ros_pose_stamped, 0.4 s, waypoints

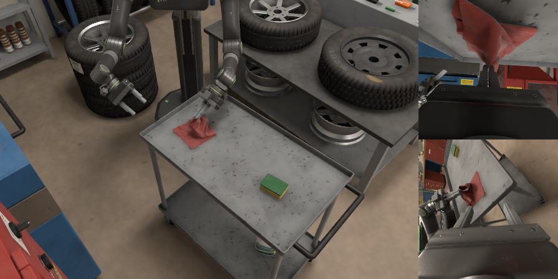R 642 -138 901, 29 73 -62, 26 -68 -68, 70. L 658 125 870, 59 -59 -55, 71 71 0, 2. Camera 1772 280 2001, -65 -6 -76, -6 100 -3
right_pose: {position: {x: 0.6419, y: -0.1380, z: 0.9010}, orientation: {x: -0.897, y: -0.063, z: -0.190, w: 0.394}}
right_gripper: {position: 0.0701}
left_pose: {position: {x: 0.6584, y: 0.1253, z: 0.8697}, orientation: {x: 0.339, y: 0.813, z: -0.180, w: 0.437}}
left_gripper: {position: 0.0019}

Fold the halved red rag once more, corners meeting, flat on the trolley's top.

right_pose: {position: {x: 0.6419, y: -0.1379, z: 0.9010}, orientation: {x: -0.897, y: -0.063, z: -0.190, w: 0.395}}
left_pose: {position: {x: 0.6697, y: 0.1133, z: 0.8683}, orientation: {x: 0.338, y: 0.816, z: -0.181, w: 0.433}}
left_gripper: {position: 0.0014}
